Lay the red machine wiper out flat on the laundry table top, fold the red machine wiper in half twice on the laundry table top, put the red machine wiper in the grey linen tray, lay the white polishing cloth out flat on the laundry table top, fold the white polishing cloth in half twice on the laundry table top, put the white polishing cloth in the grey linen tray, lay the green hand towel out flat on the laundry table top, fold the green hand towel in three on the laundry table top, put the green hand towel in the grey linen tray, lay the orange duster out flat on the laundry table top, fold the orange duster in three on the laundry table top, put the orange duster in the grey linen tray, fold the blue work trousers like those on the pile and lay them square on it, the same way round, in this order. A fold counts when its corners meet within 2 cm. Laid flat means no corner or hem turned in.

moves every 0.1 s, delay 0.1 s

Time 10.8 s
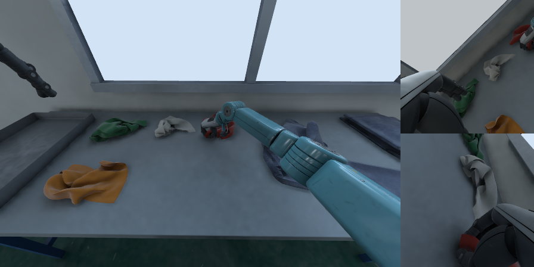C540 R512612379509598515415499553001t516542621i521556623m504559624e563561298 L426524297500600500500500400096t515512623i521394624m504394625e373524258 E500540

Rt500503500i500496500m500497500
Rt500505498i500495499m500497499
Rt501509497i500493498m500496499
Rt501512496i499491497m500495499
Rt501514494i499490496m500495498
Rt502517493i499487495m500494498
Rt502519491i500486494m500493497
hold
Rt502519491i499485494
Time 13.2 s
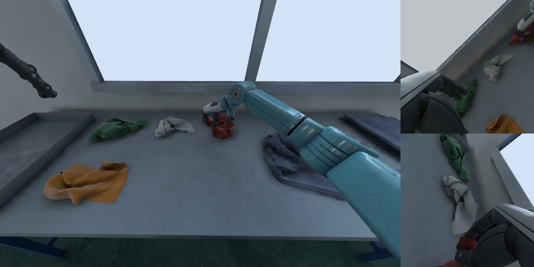C540 R512589375501599517416492554000t516542623i521555625m504555625e574554299 L426525297500600500500500400096t515512623i521394624m504394625e373524258 E500540

R502460492502502510500e519490497
R502459492502502509500
R502458491503501509500
R501460488504501510500
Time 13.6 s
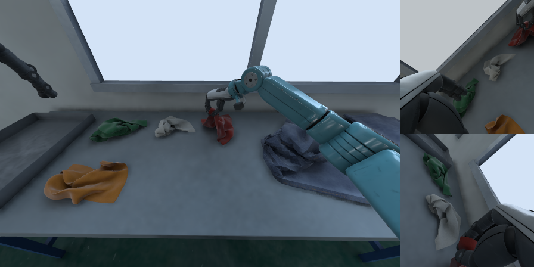C540 R513569371487597521420477555000t516542623i521555625m504555625e583549297 L426525297500600500500500400096t515512623i521394624m504394625e373524258 E500540

R502461486505501510500
R501463484505501511500
R499464484505500511500
R499464484505500511500t500510497i500492497m501496499
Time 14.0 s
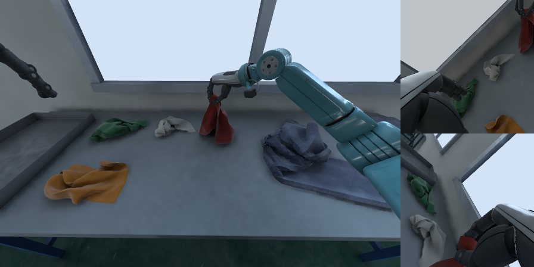C540 R513555366475593528425463554000t516542623i521555625m504555625e589549295 L426525297500600500500500400096t515512623i521394624m504394625e373524258 E500540

R500464484506501510500t500509497i500493497
R500464483506501510500e515495493
R500464482506501511500i499492497
R500464483505501511500
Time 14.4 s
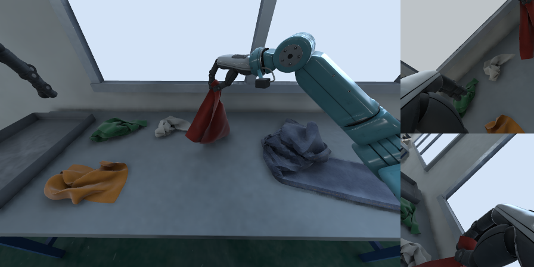C540 R512539360462585536432448551000t517542623i521555625m505555625e595548292 L426525297500600500500500400096t515512623i521394624m504394625e373524258 E500540

R499464484505501511500
R498464483506500510500
R499467483506500510500
R500479489
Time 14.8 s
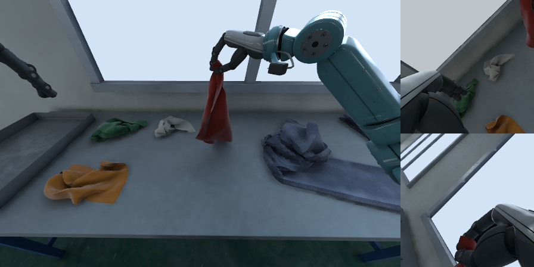C540 R511523353450575543442434547000t516542623i521555625m505554625e599546290 L426525297500600500500500400096t515512623i521394624m504394625e373524258 E500540

hold
hold
R499501500500500500500
hold
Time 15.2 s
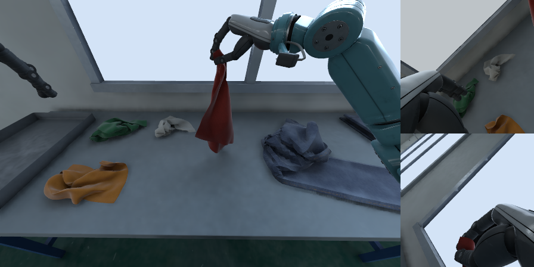C540 R511518350446571545445430545000t516542623i521555625m505554625e600546290 L426525297500600500500500400096t515512623i521394624m504394625e373524258 E500540

R500500500
hold
hold
hold
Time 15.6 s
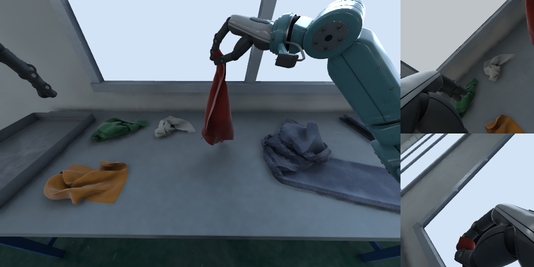C540 R511518350446571545445430545000t516542623i521555625m505554625e599546290 L426525297500600500500500400096t515512623i521394624m504394625e373524258 E500540

hold
hold
hold
hold
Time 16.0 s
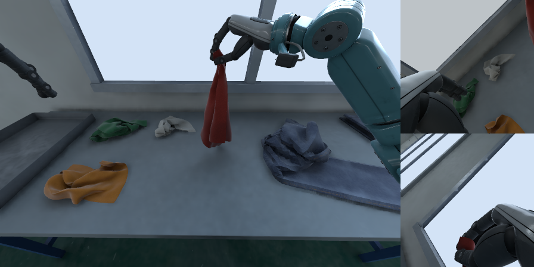C540 R511518350446571545445430545000t516542623i521554625m505554625e599546290 L426525297500600500500500400096t515512623i521394624m504394625e373524258 E500540

hold
hold
hold
hold
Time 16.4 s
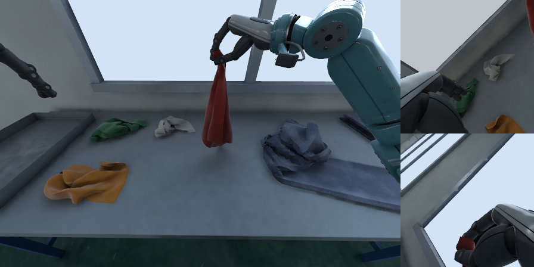C540 R511518350446571545445430545000t516542623i521554625m505554625e599546290 L426525297500600500500500400096t515512623i521394624m504394625e373524258 E500540

hold
hold
hold
hold
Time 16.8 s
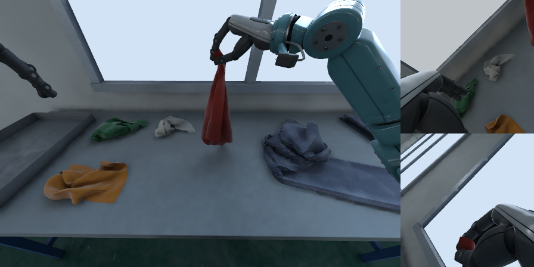C540 R511518350446571545445430545000t516542623i521554625m505554625e599546290 L426525297500600500500500400096t515512623i521394624m504394625e373524258 E500540

hold
hold
hold
hold
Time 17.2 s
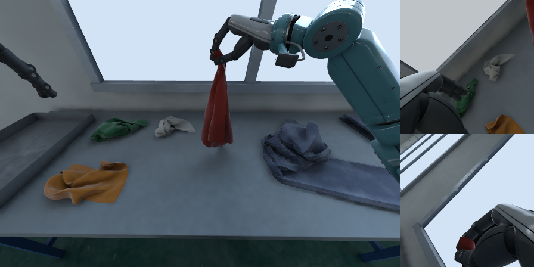C540 R511518350446571545445430545000t516542623i521554625m505554625e599546290 L426525297500600500500500400096t515512623i521394624m504394625e373524258 E500540

hold
hold
hold
hold
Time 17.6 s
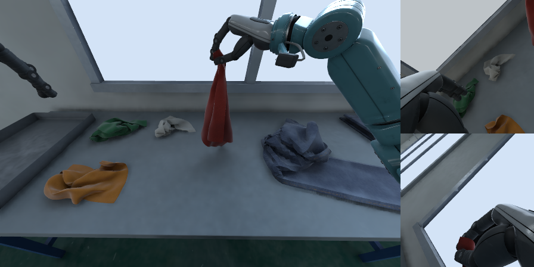C540 R511518350446571545445430545000t516542623i521554625m505554625e599546290 L426525297500600500500500400096t515512623i521394624m504394625e373524258 E500540

hold
hold
hold
hold
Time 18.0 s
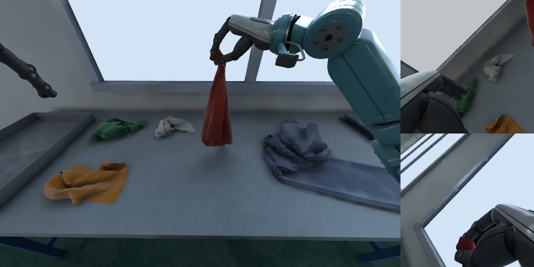C540 R511518350446571545445430545000t516542623i521554625m505554625e599546290 L426525297500600500500500400096t515512623i521394624m504394625e373524258 E500540

hold
hold
hold
hold
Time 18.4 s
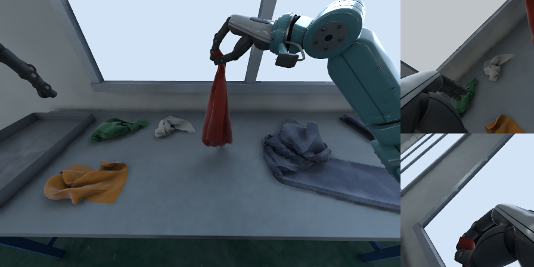C540 R511518350446571545445430545000t516542623i521554625m505554625e599546290 L426525297500600500500500400096t515512623i521394624m504394625e373524258 E500540

hold
hold
hold
hold
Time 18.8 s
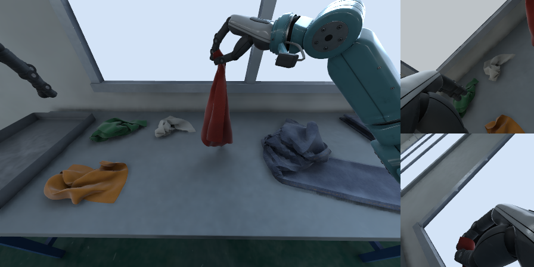C540 R511518350446571545445430545000t516542623i521554625m505554625e599546290 L426525297500600500500500400096t515512623i521394624m504394625e373524258 E500540

hold
hold
hold
hold
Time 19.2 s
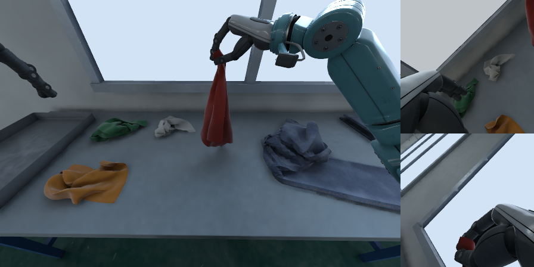C540 R511518350446571545445430545000t516542623i521554625m505554625e599546290 L426525297500600500500500400096t515512623i521394624m504394625e373524258 E500540

hold
hold
hold
hold
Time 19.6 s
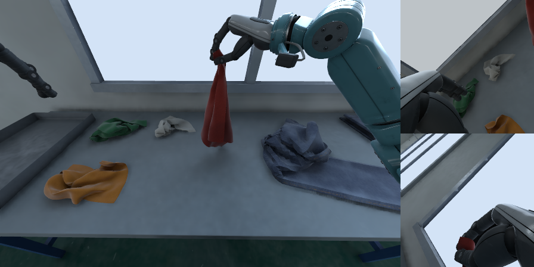C540 R511518350446571545445430545000t516542623i521554625m505554625e599546290 L426525297500600500500500400096t515512623i521394624m504394625e373524258 E500540

hold
hold
hold
hold
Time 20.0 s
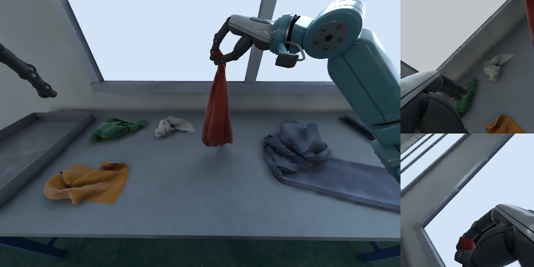C540 R511518350446571545445430545000t516542623i521554625m505554625e599546290 L426525297500600500500500400096t515512623i521394624m504394625e373524258 E500540

hold
hold
hold
hold
hold
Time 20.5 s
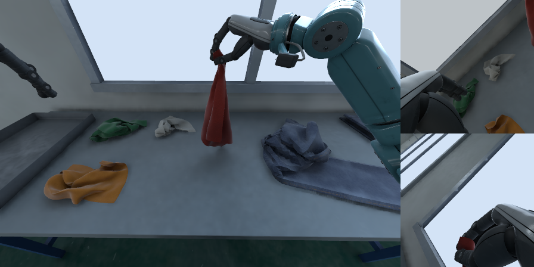C540 R511518350446571545445430545000t516542623i521554625m505554625e599546290 L426525297500600500500500400096t515512623i521394624m504394625e373524258 E500540

hold
hold
hold
hold
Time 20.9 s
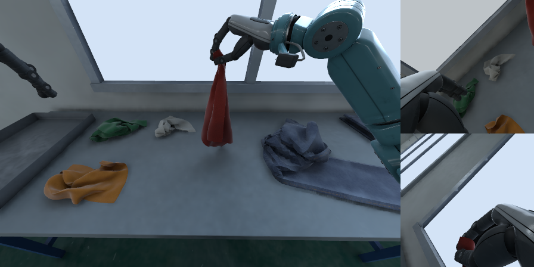C540 R511518350446571545445430545000t516542623i521554625m505554625e599546290 L426525297500600500500500400096t515512623i521394624m504394625e373524258 E500540

hold
hold
hold
hold
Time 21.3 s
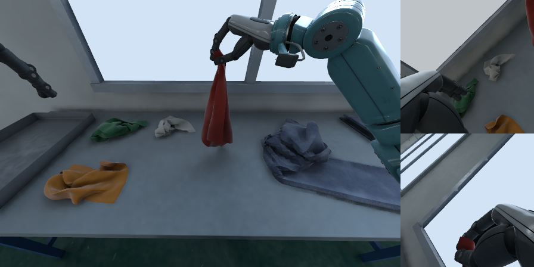C540 R511518350446571545445430545000t516542623i521554625m505554625e599546290 L426525297500600500500500400096t515512623i521394624m504394625e373524258 E500540

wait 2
L507509507501499493500t500498500i500501500m500501500e495504491
L514519514502497485500t500493502i500504501m500502500e490511484
L516524518502496481500t500497501m500504500
L517525518503496481500t500496501i500504501m500503500
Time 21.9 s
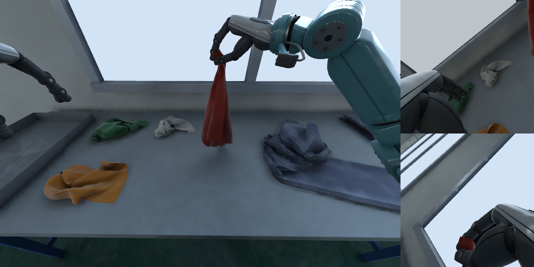C540 R511518350446571545445429545000t516542623i521554625m505554625e599546290 L430530301513599502503501400096t515508624i521397625m504395625e372527255 E500540

L518525519503497481500t500499500m500500501
L517524519503497481500t500494501i500505501m500501500
L516524518503496481500t500499500i500502500m500502500
L516524517503496481500t500497500i500504500m500504500
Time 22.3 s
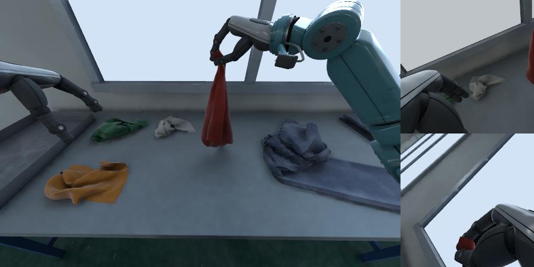C540 R511518350446571545445430545000t516542623i521554625m505554625e600546290 L438540309539592506508503400089t515504625i521402626m504397626e368534249 E500540

L516524517503497481500t500498500m500504500
L516524518503496481500t500497500i500503500m500504500
L517524518502496481500t500497500i500503500m500504500
L518524519503496481500i500503500m500505500
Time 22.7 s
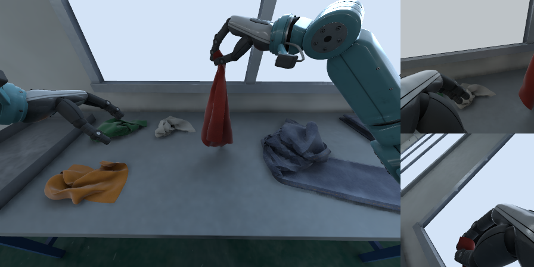C540 R511518350446571545445430545000t516542623i521554625m505554625e600546290 L446549317561578512515504401082t515501625i521406626m504402625e366539244 E500540

L518525519503496481500t500498500i500503500m500505500
L518525518503496481500t500498500i500503500m500505500
L519525517503497481500i500503500m500505500
L519526516503497481500t500498500i500503500m500505500
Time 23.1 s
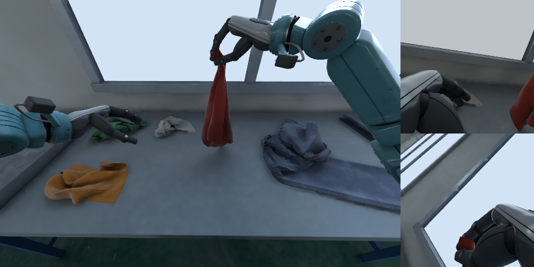C540 R511518350446571545445430545000t516542623i521554625m505554625e600546290 L454559325579558519521503402074t516498625i521410626m504408626e367543244 E500540

L518526517503496481500i500503500m500505500
L517524516502496483500t500498500i500503500e508526514
L511515510501498489500e506518510
L504506504t500498500e502507504
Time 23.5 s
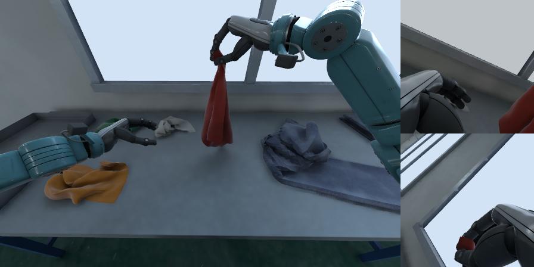C540 R511518350446571545445430545000t516542623i521554625m505554625e599546290 L462568332591535524525500403067t516496625i521414626m504414626e370554250 E500540

hold
hold
Lt499498500
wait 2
Lt500498500
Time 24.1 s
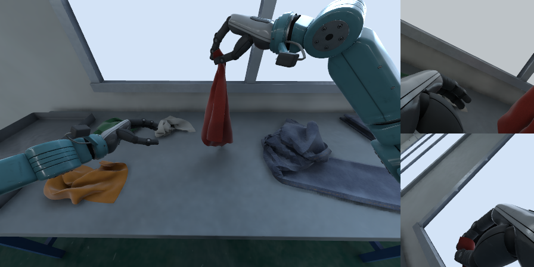C540 R511518350446571545445430545000t516542623i521554625m505554625e599546290 L462568332591534524526500403064t515493625i521414626m504414626e370554250 E500540

Li500499500
Lt500498500i500502500m500502500
Lt500502500i500499500m500501500
R500500500499501500500 Lt500500499i500500499
R500499501496504501500 Lt500493500i500504500m500502500
R500498502493506501500 Lt500502500i500500499m500499500
R500497503492506501500 Lt500501500i500499500
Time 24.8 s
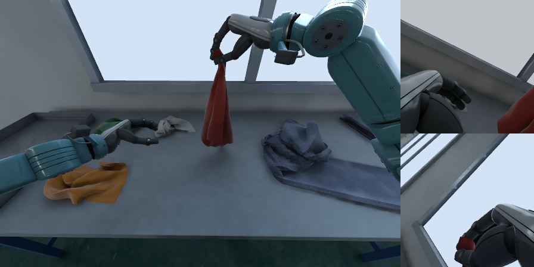C540 R511517350447573543448432552000t516542623i521555625m505554625e599544290 L462568332591535524526500403059t515490625i521416625m504416626e370554250 E500540

R500497503492507501500 Li500498500
R500498502491507502500
R500498502491507503500
R500499502491507503500
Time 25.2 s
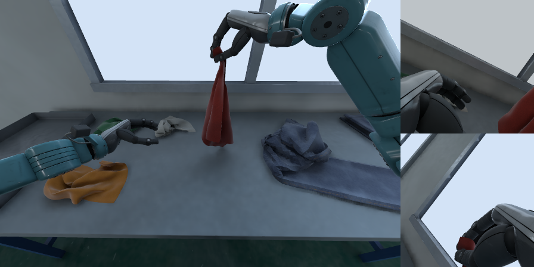C540 R511517351449577539456438565000t516542623i521555625m505554625e597541292 L462568332591535524526500403063t515492625i521414625m504414626e370554250 E500540

R500499502492508504500
R500498502492508504500
R500498501492507505500
R500498501492507505500
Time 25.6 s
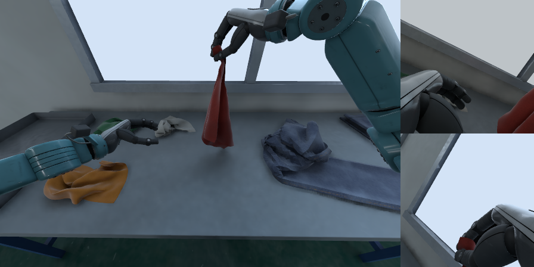C540 R511516352449578536466443575000t516542623i521555625m505554625e595540292 L462568332591535524526500403063t515492625i521414625m504414626e370554250 E500540

R501498502493508505500
R500498502493509506500
R500498501493508507500
R500499500493508507500
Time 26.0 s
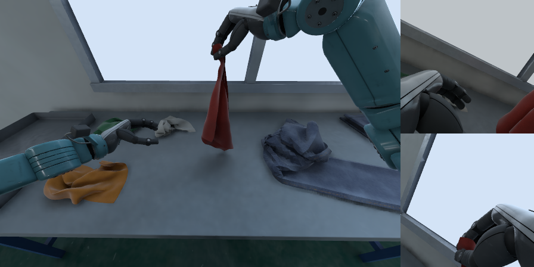C540 R511515352445577533482451585000t516542623i521555625m505554625e593539293 L462568332591535524526500403063t515492625i521414625m504414626e370554250 E500540

R500499501493509507500
R500499501494509508500e498497501
R500498501495509508500
R501499501495509508500
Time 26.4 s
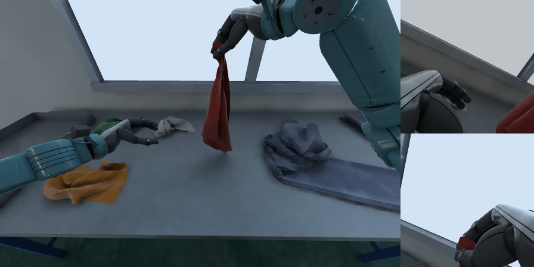C540 R511515353441573534498457590000t516542623i521555625m505554625e592538294 L462568332591535524526500403063t515492625i521414625m504414626e370554250 E500540

R501499501495509509500
R500499501495509509500
R500499501496509509500
R500499501496510509500
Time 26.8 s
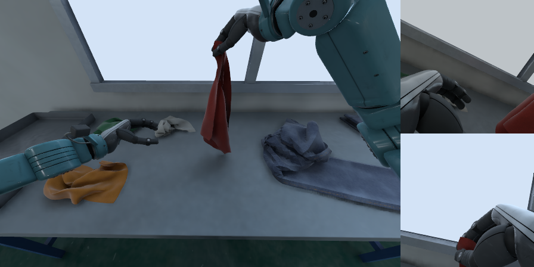C540 R511514353437569536513464592000t516542623i521555625m505554625e591539294 L462568332591535524526500403063t515492625i521414625m504414626e370554250 E500540

R501500501497510510500
R500499500497510510500
R500499500498510510500
R500500500498511510500
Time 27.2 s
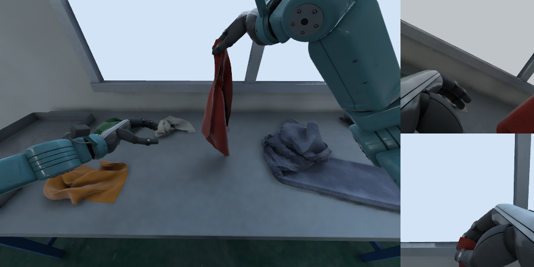C540 R511513354433560544534472590000t516542623i521555625m505554625e588540296 L462568332591535524526500403063t515492625i521414625m504414626e370554250 E500540

R500500500499511511500
R500500500499511511500
R500500500500511510500
R500500500501511510500
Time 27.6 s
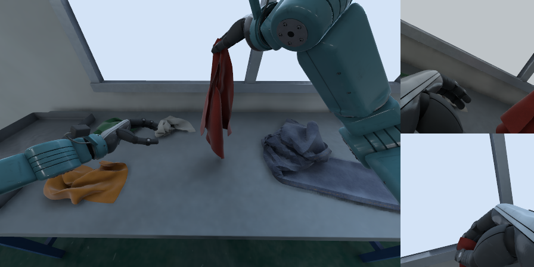C540 R511513354432551553549479584000t516542623i521555625m505554625e586542296 L462568332591535524526500403063t515492625i521414625m504414626e370554250 E500540

R499500500501511511500
R499500500501512511500e490502502
R499500500502512510500
R499500499503512510500
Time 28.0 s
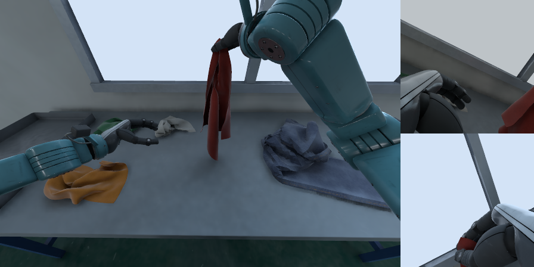C540 R511513355435539565566487574000t516542623i521555625m505554625e582545298 L462568332591535524526500403063t515492625i521414625m504414626e370554251 E500540

R499501500503512510500
R499500501503512510500
R499500500504513510500
R499500499505513510500
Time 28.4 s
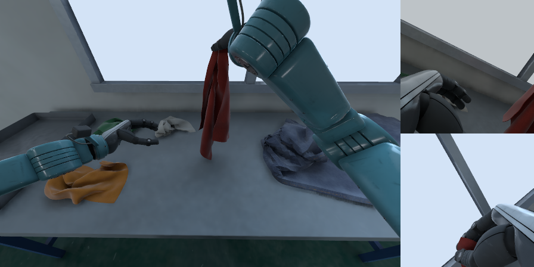C540 R511512355442527577579495561000t516542623i521554625m505554625e576546299 L462569332591535524526500403063t515492625i521414625m504414626e370554251 E500540

R499500500505511509500
R499501500503507505500
hold
R500500500
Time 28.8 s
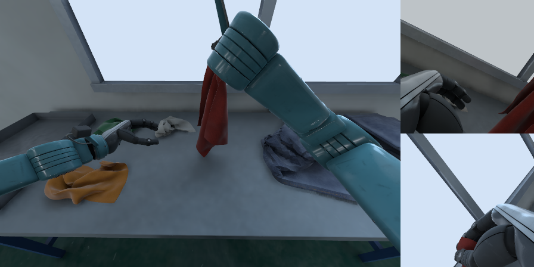C540 R511512355451517585587500550000t516542623i521554625m505554625e570548300 L462569332591535524526500403063t515492625i521414625m504414626e370554251 E500540

hold
hold
hold
hold
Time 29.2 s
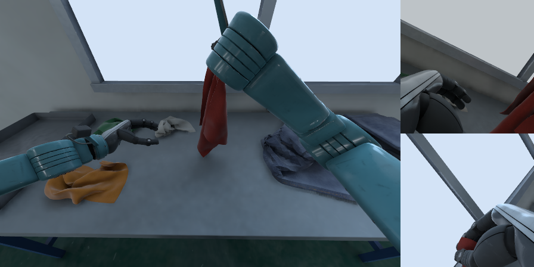C540 R511512355451517585587500550000t516542623i521554625m505554625e570548300 L462568332591535524526500403063t515492625i521414625m504414626e370554251 E500540

hold
hold
hold
hold
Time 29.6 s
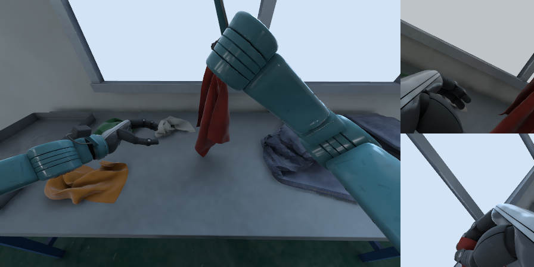C540 R511512355451517585587500550000t516542623i521554625m505554625e570548300 L462568332591535524526500403063t515492625i521414625m504414626e370554251 E500540

hold
hold
hold
hold
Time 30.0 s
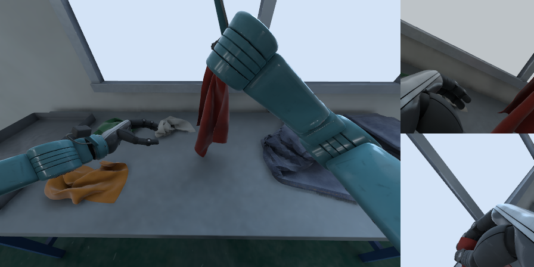C540 R511512355451517585587500550000t516542623i521554625m505554625e570548300 L462568332591535524526500403063t515492625i521414625m504414626e370554251 E500540

hold
hold
hold
hold
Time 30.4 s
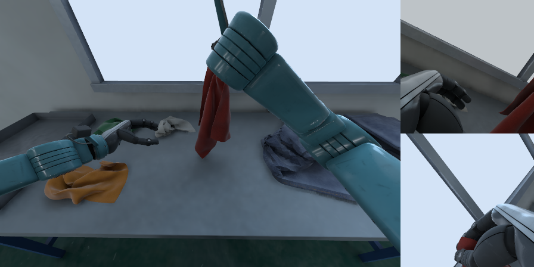C540 R511512355451517585587500550000t516542623i521554625m505554625e570548300 L462568332591535524526500403063t515492625i521414625m504414626e370554251 E500540

hold
hold
hold
hold
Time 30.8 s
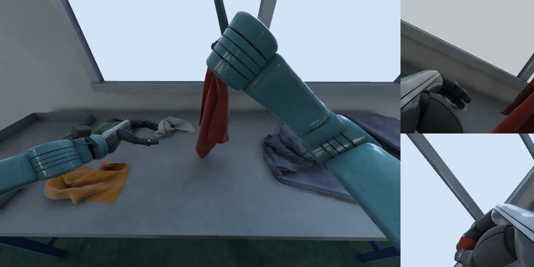C540 R511512355451517585587500550000t516542623i521554625m505554625e570548300 L462568332591535524526500403063t515492625i521414625m504414626e370554251 E500540

hold
hold
hold
hold
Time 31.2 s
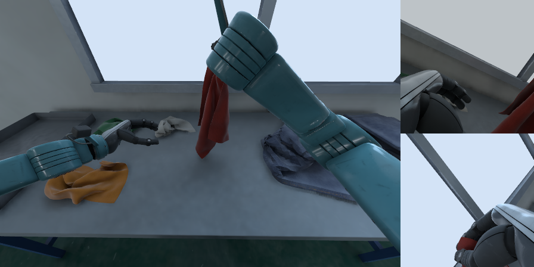C540 R511512355451517585587500550000t516542623i521554625m505554625e570548300 L462568332591535524526500403063t515492625i521414625m504414626e370554251 E500540

hold
hold
hold
hold
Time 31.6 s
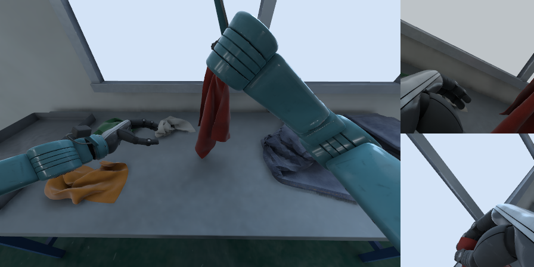C540 R511512355451517585587500550000t516542623i521554625m505554625e570548300 L462568332591535524526500403063t515492625i521414625m504414626e370554251 E500540

hold
hold
hold
L514502502500502499500t500499500i500502500m500502500
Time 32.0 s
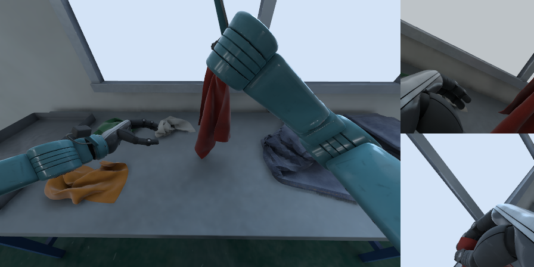C540 R511512355451517585587500550000t516542623i521554625m505554625e570548300 L462568332591535524526500403063t515492625i521414625m504414626e370554251 E500540

L529504504501505497500t500497500m500501500
L536505505501506497500t501488499i500508500m500504499
L536504505501506497500t500496500i500504500m500505500
L535504504500506497500t500497500i500504500m500505500
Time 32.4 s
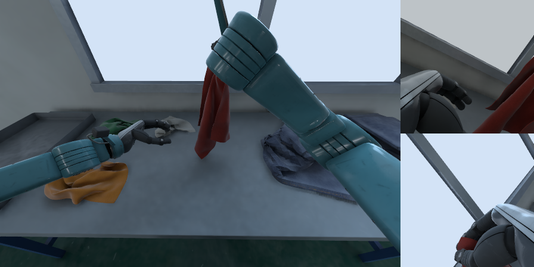C540 R511512355451517585587500550000t516542623i521554625m505554625e570548300 L474570334593531518519500402052t515485624i521419625m504417625e374560258 E500540

L536505504500506497500t500496500i500503500m500502500
L536505504501505497500t501486498i500509499m500503499e522515524
Re502497501 L535505504501505497500t500498500i500503500m500503500e522513522
L529504504t500494500i500505500m500505500e520512518
